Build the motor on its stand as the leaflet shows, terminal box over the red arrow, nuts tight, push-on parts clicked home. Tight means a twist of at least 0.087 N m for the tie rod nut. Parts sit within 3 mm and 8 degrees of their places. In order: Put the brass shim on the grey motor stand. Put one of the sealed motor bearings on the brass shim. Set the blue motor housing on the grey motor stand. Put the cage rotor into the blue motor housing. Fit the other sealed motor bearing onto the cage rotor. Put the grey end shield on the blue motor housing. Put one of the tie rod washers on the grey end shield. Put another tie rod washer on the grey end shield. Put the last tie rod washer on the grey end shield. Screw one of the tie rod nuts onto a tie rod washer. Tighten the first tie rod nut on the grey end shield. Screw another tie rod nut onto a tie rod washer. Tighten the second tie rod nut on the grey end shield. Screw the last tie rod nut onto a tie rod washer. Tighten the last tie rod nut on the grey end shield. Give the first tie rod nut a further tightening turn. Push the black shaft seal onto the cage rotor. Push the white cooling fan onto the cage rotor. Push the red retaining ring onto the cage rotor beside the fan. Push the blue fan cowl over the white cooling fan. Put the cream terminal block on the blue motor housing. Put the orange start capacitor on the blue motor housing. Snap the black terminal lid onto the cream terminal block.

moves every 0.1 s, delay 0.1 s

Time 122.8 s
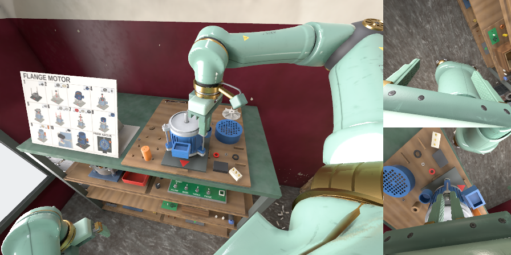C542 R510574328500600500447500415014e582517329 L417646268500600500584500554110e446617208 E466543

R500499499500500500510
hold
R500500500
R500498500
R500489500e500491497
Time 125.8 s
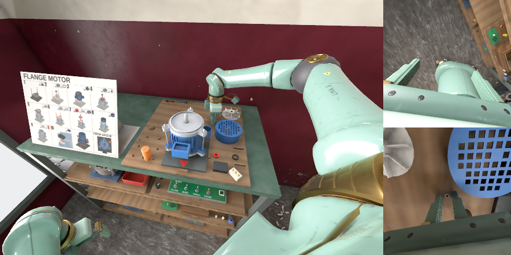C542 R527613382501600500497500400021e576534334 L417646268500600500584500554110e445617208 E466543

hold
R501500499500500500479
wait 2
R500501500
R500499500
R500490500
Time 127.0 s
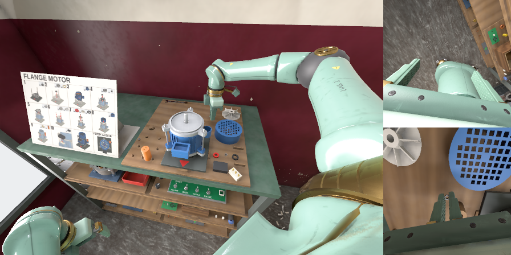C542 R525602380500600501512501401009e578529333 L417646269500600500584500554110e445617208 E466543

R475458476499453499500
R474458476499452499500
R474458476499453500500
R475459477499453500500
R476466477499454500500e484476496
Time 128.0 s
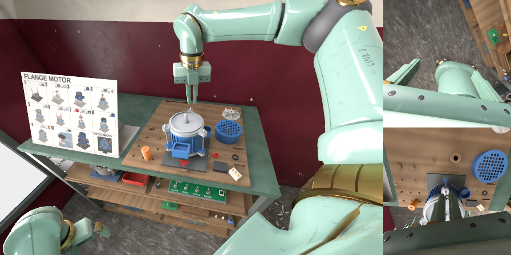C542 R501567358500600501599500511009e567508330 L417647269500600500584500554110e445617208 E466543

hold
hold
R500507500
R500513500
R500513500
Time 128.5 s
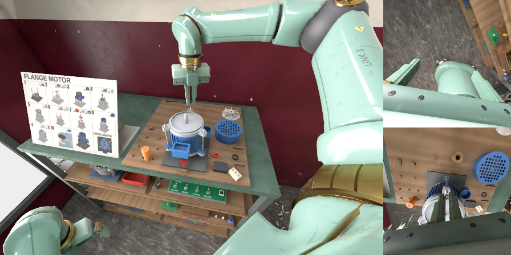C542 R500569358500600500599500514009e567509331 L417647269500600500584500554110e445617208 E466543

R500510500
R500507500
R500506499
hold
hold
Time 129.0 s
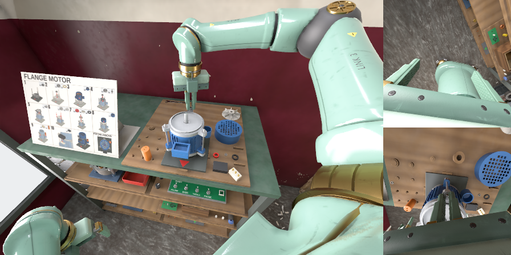C542 R500573358500600500599500514009e567511332 L417647269500600500584500554110e445617208 E466543

R500501500500525500500
R500500500500550500500
R500500500500558500500
R500500500501558500500
R500500500501558500500
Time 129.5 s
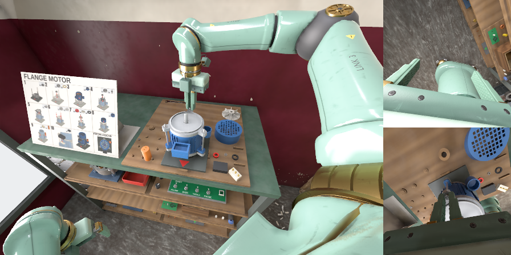C542 R500573358500600500584500446009e567513332 L417647269500600500584500554110e445617208 E466543

R500500500500558500500
R500500500500558500500e501501500
R500500500501558500500
R500500500501558500500
R500500500501558500500
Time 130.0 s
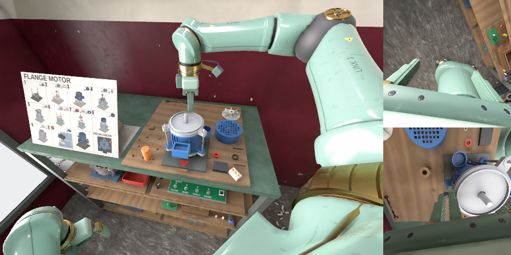C542 R500573358500600500488500401009e567514333 L417647269500600500584500554110e445617208 E466543

R500500500501558500500
R500500500501558501500
R500500500501557501500
R500500500500558500500e500503501
R500500500500558500500
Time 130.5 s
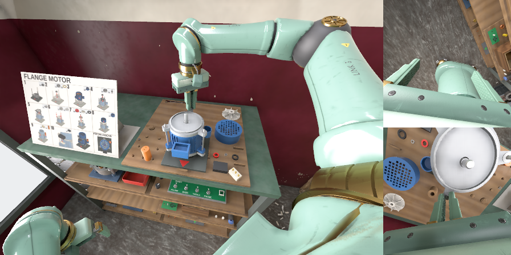C542 R500573358500600501405500467009e568517334 L417647269500600500584500554110e445617208 E466543

R500500500500559500500
R500500500500558500500
R500500500500558500500
R500500500501558500500e499503501
R500500500501558500500
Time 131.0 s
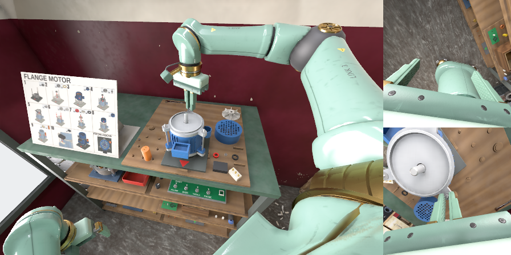C542 R500573358500600500430500571009e568519334 L417647269500600500584500554110e445617208 E466543

R500500500500558500500
R500500500500556500500
R500500500500547500500
R500500500500535500500
R500500500501519500500
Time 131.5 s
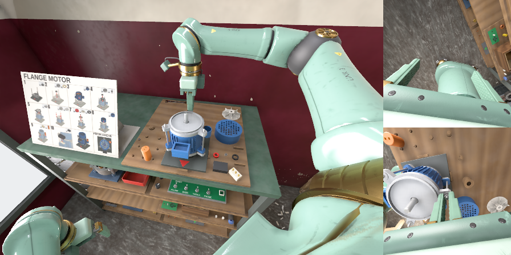C542 R500573358500600500522500598009e568522335 L417646269500600500584500554110e445617208 E466543

R500500500501506500514
R500500500500500500503
R500499500500495500500
R500497499500476500500e500494498
R500495499500455500500
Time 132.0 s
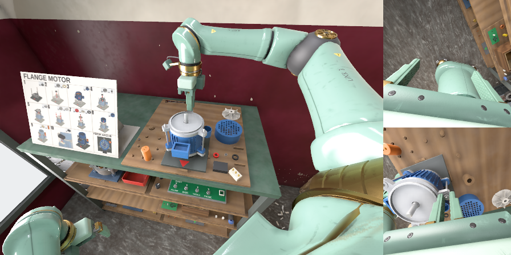C542 R500573358500600500525500597012e568522335 L417646268500600499584500554110e445617208 E466543

R500496499500445500500
R501498499500443500500
R501499500500444500500
R500499500499443500503
R500500499499444500500
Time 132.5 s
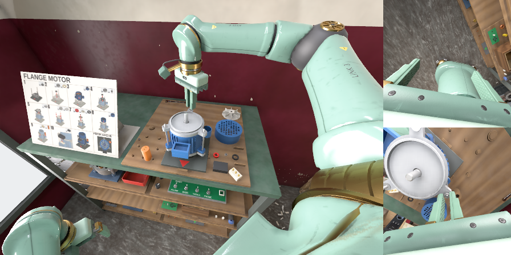C542 R500572358500600500428500570012e568519334 L417646268500600500584500554110e445617208 E466543

R500500500500444500500e499493498
R500499500500443500500
R500499499500443500500
R500499499500444500500
R501500500500444500500
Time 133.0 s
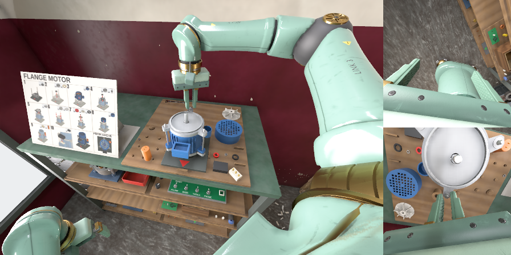C542 R500572358500600500405500469015e568516333 L417646268500600500584500554110e445617208 E466543

R501500500500443500500
R500499500500443500500
R500499499499444500500
R500500499499444500500
R500500500500444500500e499494498
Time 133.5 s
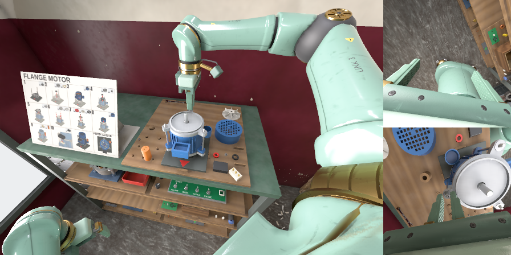C542 R500572358500600500484500401015e568514333 L417646268500600500584500554110e445617208 E466543

R500499500500443500500
R500499499499443500500
R500500500499443500500
R500500500500444500500
R501499499500444500500
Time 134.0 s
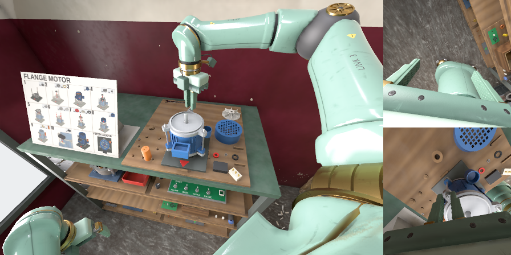C542 R500572358500600500580500441015e567512332 L417647268500600499584500554110e445617208 E466543

R501500499500444500500
R500502500500448500500
R500502500500468500500
R500501500500489500485
hold
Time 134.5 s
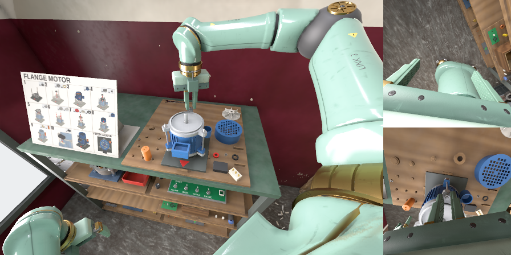C542 R500573358500600501598500519015e567512332 L417647269500600500584500554110e445617208 E466543

hold
hold
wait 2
R500499499500525500500
R500499499500550500500
R500499499500557500500e498499500
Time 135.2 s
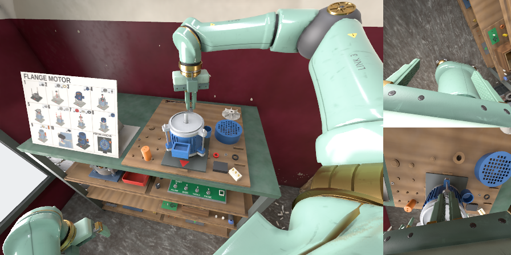C542 R500573358500600501600500503009e567512332 L417647269500600500584500554110e445617208 E466543

R500499499500557500500
R500499499500558500500
R500499500500558500500
R500500500501558500500
R500500500501558500500
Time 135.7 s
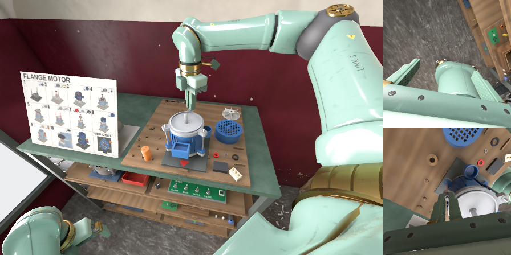C542 R500573358500600500547500412009e567513332 L417646268500600500584500554110e445617208 E466543

R500500500501558500500
R500500500501557500500
R500500500501558500500
R500500500501559500500e500500500
R500500500501557500500
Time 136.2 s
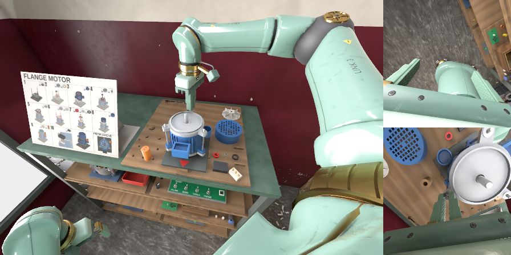C542 R500573358500600500441500419009e568515333 L417646269500600500584500554110e445617208 E466543

R500500500501557500500
R500500500501558500500
R500500501500558500500
R500500501500558500500
R500500501501559500500
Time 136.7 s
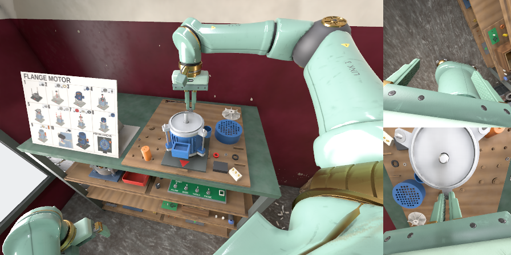C542 R500573358500600500402500517009e568517334 L417646269500600500584500554110e445617208 E466543

R500500501501558500500
R500500500500558500500
R501500500500558500500
R501500500500557500500e499503501
R501500500500550500500
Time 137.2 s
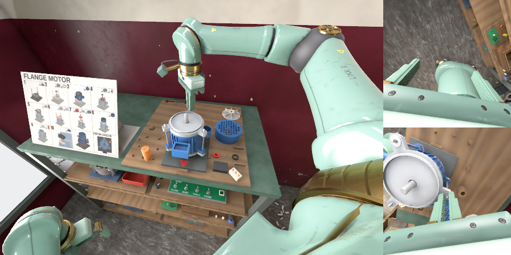C542 R500573358500600500474500596009e568521334 L417647268500600500584500554110e445617208 E466543

R501499500500540500500
R501499500500523500500
R501499500500508500514
R501499500500501500503
R500499499500495500500
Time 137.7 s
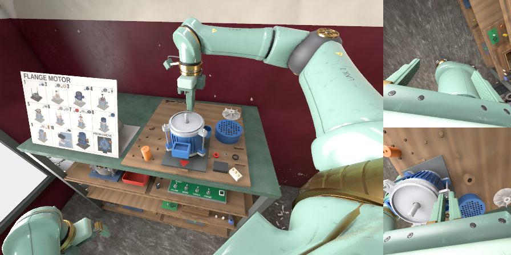C542 R500573358500600500533500594018e569522335 L417646268501600500584500554110e445617208 E466543

R500498499500475500500
R500497499500454500500
R500497500500445500500
R500498500500443500500
R500500499500443500500
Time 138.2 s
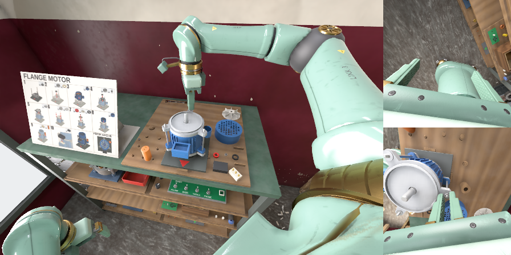C542 R500572358500600500475500597012e568520334 L417646268500600500584500554110e445617208 E466543

R500500499500444500503e499492498
R500499499500444500500
R501499500500443500500
R501500500500444500500
R500499500500444500500
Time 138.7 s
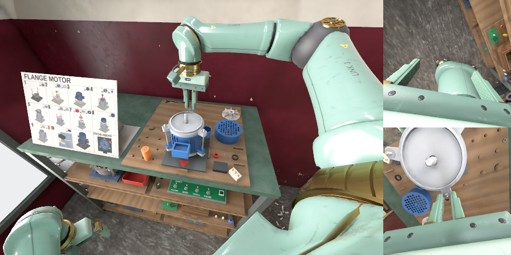C542 R500573358500600500403500522015e568517334 L416647269500600500584500554110e445617208 E466543

R500499499500444500500
R500499499500443500500
R500500500500443500500
R500500500500444500500
R500499500500444500500
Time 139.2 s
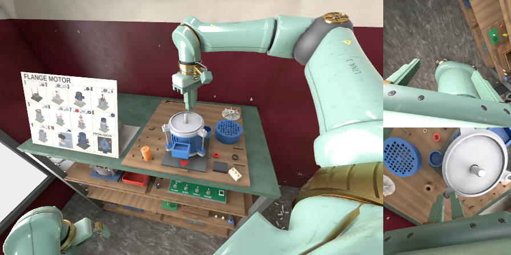C542 R500573358500600500435500424015e567515333 L417647269500600500584500554110e445617208 E466543

R501499499499444500500
R501499499499444500500e499494498
R500499500500444500500
R500499500500444500500
R500500499500444500500
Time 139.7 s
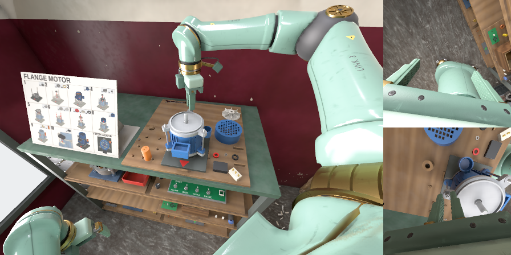C542 R500572358500600500538500407015e567513332 L417647269500600500584500554110e445617208 E466543

R500500499499443500500
R500500500499443500500
R500501500500444500500
R501502499500448500500
R501501499500468500500
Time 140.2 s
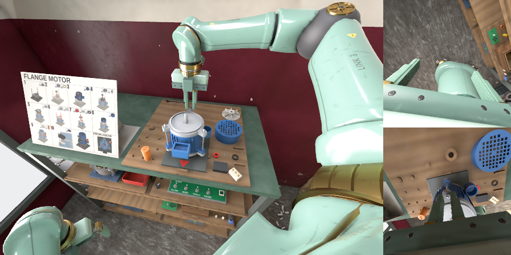C542 R500573358500600500600500491015e567512332 L417647269500600500584500554110e445617208 E466543

R500500500500489500485
hold
hold
hold
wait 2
R500500500500525500500
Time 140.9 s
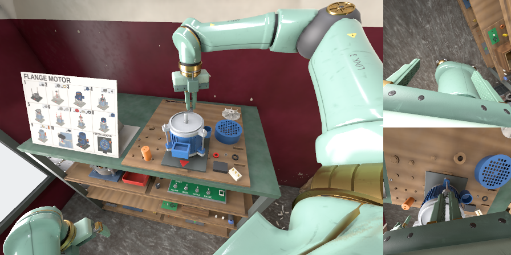C542 R500573358500600500598500519009e567512332 L417647269500600500584500554110e445617208 E466543

R500500500500550500500e500500500
R500500500501557500500
R500500500501557500500
R500500500500558500500
R500500500500558500500
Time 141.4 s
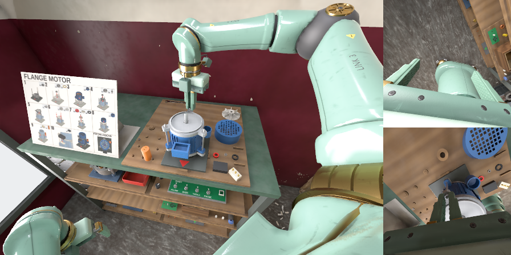C542 R500573358500600500581500441009e567512332 L417647269500600500584500554110e445617208 E466543

R500500500501558500500
R500500500501558500500
R500500500501558500500e501501500
R500500500501558500500
R500500500501558500500
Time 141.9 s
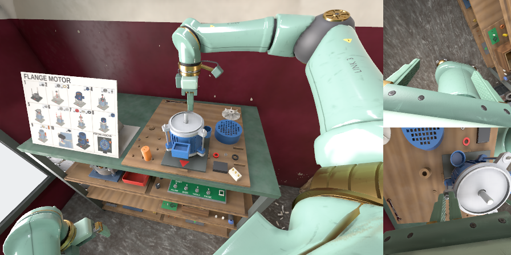C542 R500573358500600500482500402009e567514333 L417647269500600500584500554110e445617208 E466543

R500500500501558500500
R500500500501558501500
R500500500500558501500
R500500500500558500500
R500500500500558500500e501501500
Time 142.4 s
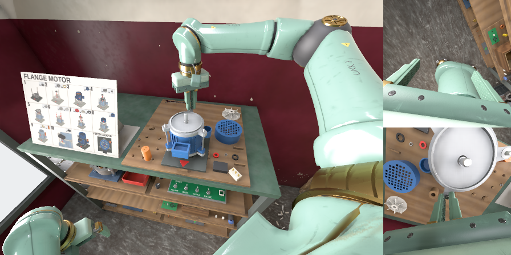C542 R500573358500600500404500473009e568517334 L417647269500600500584500554110e445617208 E466543

R500500500501558500500
R500500500501558500500
R500500500500558500500
R500500500500558500500
R500500500500558500500
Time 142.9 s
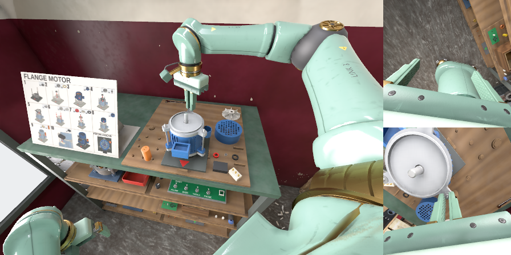C542 R500573358500600501435500576009e568519334 L417647269500600500584500554110e445617208 E466543

R500500500500557500500
R500500500500550500500
R500500500500540500500
R500500500500523500500
R500500500500507500514
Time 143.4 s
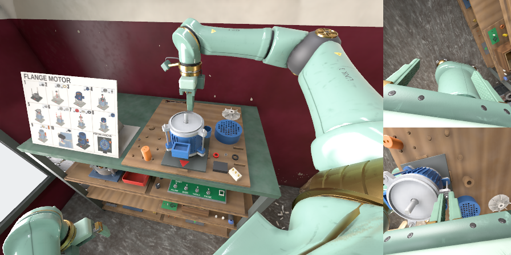C542 R500573358500600500527500596009e568522335 L417647269500600500584500554110e445617208 E466543

R500500500500500500503
R500500499500495500500
R500498498500476500500
R500496499500454501500e501491497
R500497500500445501500
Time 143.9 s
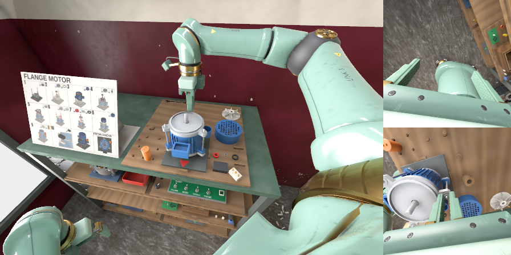C542 R500573358500600500517500599012e568522335 L417647269500600500584500554110e445617208 E466543

R500499499500444500500
R500499499500444500500
R500499500500443500503
R501500500500443500500
R500499499500444500500
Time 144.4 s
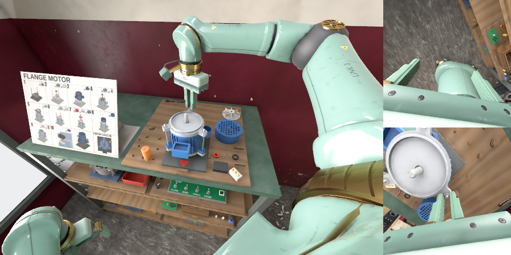C542 R500572358500600500421500562015e568518334 L417646268500600500584500554110e445617208 E466543

R500499499500444500500
R500500500500444500500
R500500500500443500500e499493498
R501499500500444500500
R500499499500443500500
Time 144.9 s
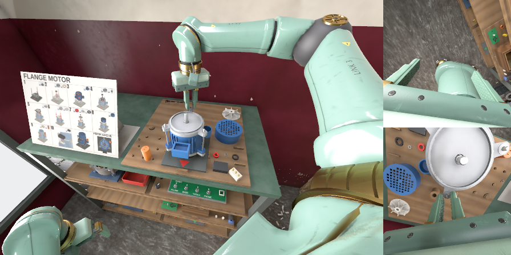C542 R500573358500600500409500459015e568516333 L417646268500600500584500554110e445617208 E466543

R500499499500443500500
R500499500500444500500
R500500500500444500500
R500500500500444500500
R501499499499444500500
